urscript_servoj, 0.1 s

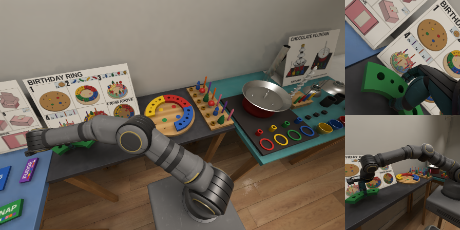R joints -38 57 39 59 -72 67 86, 448 459 48, 0 0 -100, 100 -2 0, 44, tips 13 9 104, 18 65 105, 3 66 105. Torso joints 449. Base. Camera 12 136 616, 60 -20 -78, -32 -95 0
servoj([-0.6615, 0.9904, 0.6884, 1.0258, -1.2599, 1.1765, 1.5071])
rq_move(115)
set_thumb([0.013, 0.009, 0.104])
set_index([0.018, 0.065, 0.105])
set_middle([0.003, 0.066, 0.105])
set_torso([0.449])
set_base([0.000, 0.000, 0.0000])

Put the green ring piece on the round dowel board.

servoj([-0.5295, 0.8647, 0.7600, 1.2318, -1.2639, 1.0899, 1.4542])
rq_move(162)
set_thumb([0.015, 0.030, 0.101])
set_index([0.018, 0.052, 0.102])
set_middle([0.003, 0.057, 0.103])
set_base([0.000, 0.000, 0.0001])
